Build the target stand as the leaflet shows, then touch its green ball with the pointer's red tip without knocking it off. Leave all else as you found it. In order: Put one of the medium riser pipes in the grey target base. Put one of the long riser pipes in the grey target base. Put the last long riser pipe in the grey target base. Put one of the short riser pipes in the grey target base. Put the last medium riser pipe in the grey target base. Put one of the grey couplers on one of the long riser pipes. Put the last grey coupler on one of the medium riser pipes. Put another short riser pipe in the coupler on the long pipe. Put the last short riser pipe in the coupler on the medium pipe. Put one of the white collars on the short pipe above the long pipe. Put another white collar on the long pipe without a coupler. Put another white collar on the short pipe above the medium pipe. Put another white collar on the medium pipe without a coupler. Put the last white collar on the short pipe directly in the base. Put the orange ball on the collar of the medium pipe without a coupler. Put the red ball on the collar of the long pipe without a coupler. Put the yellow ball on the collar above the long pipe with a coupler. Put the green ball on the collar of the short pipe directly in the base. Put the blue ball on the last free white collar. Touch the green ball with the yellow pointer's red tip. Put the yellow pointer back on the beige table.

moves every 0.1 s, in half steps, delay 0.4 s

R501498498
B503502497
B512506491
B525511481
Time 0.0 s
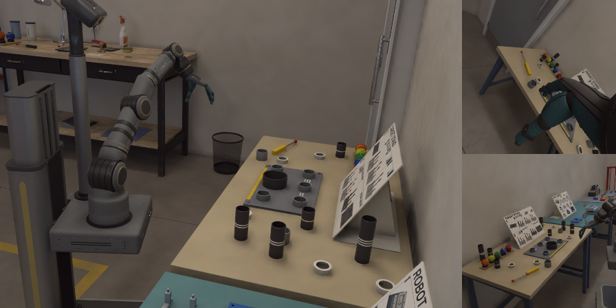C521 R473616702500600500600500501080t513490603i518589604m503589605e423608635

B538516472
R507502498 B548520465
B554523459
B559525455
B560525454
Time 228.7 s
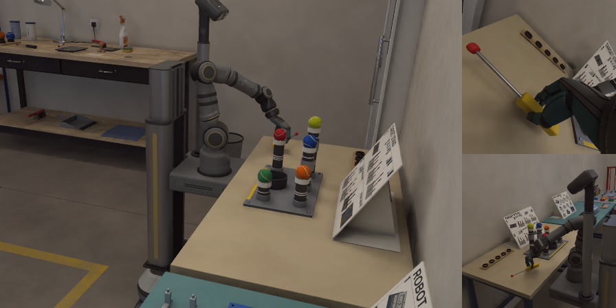C521 R564663726500600500581500442017t513524604i517553605m504553605e477587704

R503536497
R501532498
R500526500
R501518498
R502510499
hold
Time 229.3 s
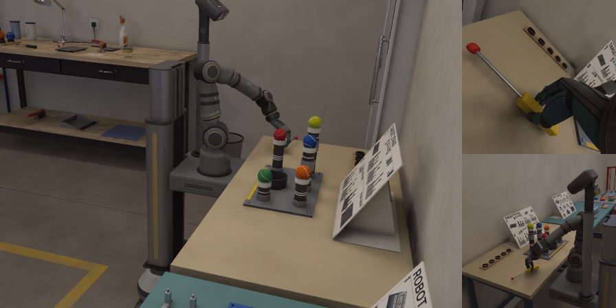C521 R564668725498600497582500442017t513524604i517553605m504553605e480587705

hold
R501500498
hold
Rt502515496i500490497m500495498
Rt501505499i500497499m500498499
R501498498t500499500i500501500m500501500
Rt500499500i500502500m500502500
Rt500499500i500502500m500502500
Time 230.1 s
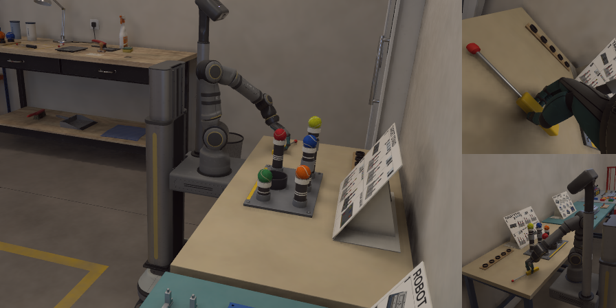C521 R564671725498600497582500442017t513524604i517553605m504553605e482586705

Rt500498500i500502500m500502500
Rt500495500i500506500m500506500
Rt500489500i500512500m500511500
R501496498t500485500i500516500m500515500
R501482498t500482500i500518500m500517500
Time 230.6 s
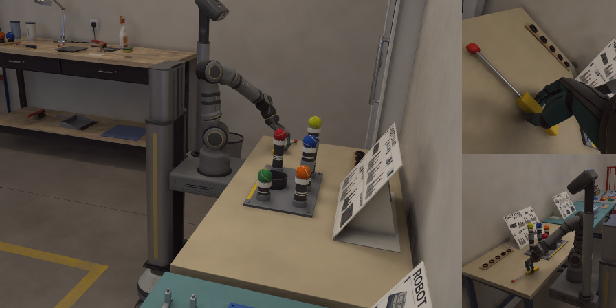C521 R564671725498600497582500442021t513521604i518555605m504555605e482586705

R501462498t500482500i500518500m500519500
R501438498t500485499i500516499m500518500
R501422498t500489499i500510499m500512500
R501412498i500505499
R501414498
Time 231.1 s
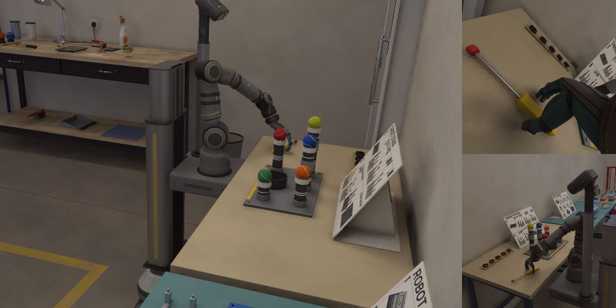C521 R564668725498600497582500442062t513502605i518577606m504576605e480587705

R502426499i500501500
R502444499
R502468499
hold
hold
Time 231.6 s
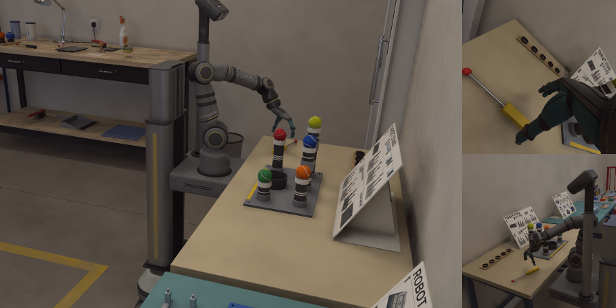C521 R564650725498600498582500442080t513491604i518587605m503588605e474588704

hold
hold
R501500498
hold
hold
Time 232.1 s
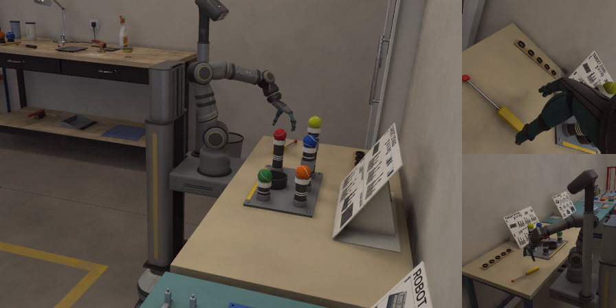C521 R564646725498600497582500442080t513491604i518588605m503588605e473588703

hold
hold
hold
hold
hold
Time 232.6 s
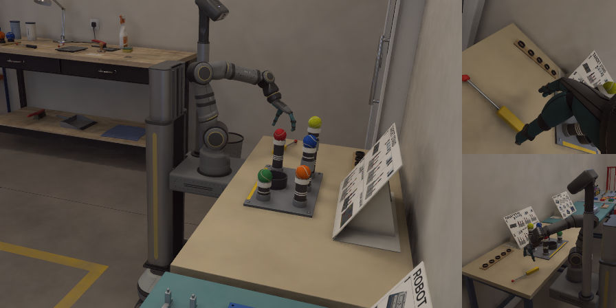C521 R564646725498600497582500442080t513491604i518588605m503588605e473588703

done
